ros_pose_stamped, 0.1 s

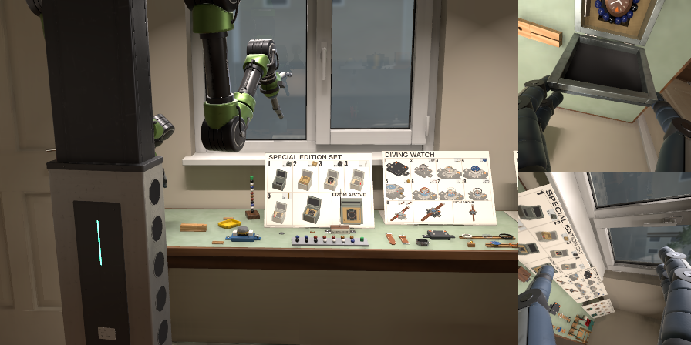R 563 -316 517, 91 -18 -36, 35 -7 93, 126, tips 0 -75 146, 12 74 147, -12 74 147. L 538 201 187, 23 7 -97, -35 94 -2, 112, tips 0 65 146, 12 -67 147, -12 -61 148. Base. Camera -1291 -650 656, 95 22 -21, 22 -98 -2
right_pose: {position: {x: 0.5631, y: -0.3158, z: 0.5174}, orientation: {x: 0.639, y: 0.522, z: 0.359, w: 0.436}}
right_gripper: {position: 0.1261}
right_thumb: {thumb_x: 0.0000, thumb_y: -0.0749, thumb_z: 0.1456}
right_index: {index_x: 0.0115, index_y: 0.0737, index_z: 0.1467}
right_middle: {middle_x: -0.0115, middle_y: 0.0737, middle_z: 0.1467}
left_pose: {position: {x: 0.5380, y: 0.2009, z: 0.1867}, orientation: {x: -0.177, y: 0.977, z: 0.012, w: 0.121}}
left_gripper: {position: 0.1123}
left_thumb: {thumb_x: 0.0000, thumb_y: 0.0655, thumb_z: 0.1461}
left_index: {index_x: 0.0115, index_y: -0.0667, index_z: 0.1466}
left_middle: {middle_x: -0.0115, middle_y: -0.0611, middle_z: 0.1480}
base: {forward: 0.0000, left: 0.0000, turn_left: 0.000}

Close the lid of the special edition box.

right_pose: {position: {x: 0.5632, y: -0.3161, z: 0.5174}, orientation: {x: 0.639, y: 0.522, z: 0.359, w: 0.436}}
right_thumb: {thumb_x: 0.0000, thumb_y: -0.0748, thumb_z: 0.1456}
right_index: {index_x: 0.0115, index_y: 0.0736, index_z: 0.1468}
right_middle: {middle_x: -0.0115, middle_y: 0.0736, middle_z: 0.1467}
left_pose: {position: {x: 0.5300, y: 0.1988, z: 0.1891}, orientation: {x: -0.177, y: 0.975, z: 0.012, w: 0.134}}
left_gripper: {position: 0.0975}
left_thumb: {thumb_x: 0.0000, thumb_y: 0.0617, thumb_z: 0.1470}
left_index: {index_x: 0.0115, index_y: -0.0607, index_z: 0.1479}
left_middle: {middle_x: -0.0115, middle_y: -0.0607, middle_z: 0.1480}
base: {forward: -0.0001, left: 0.0000, turn_left: 0.001}
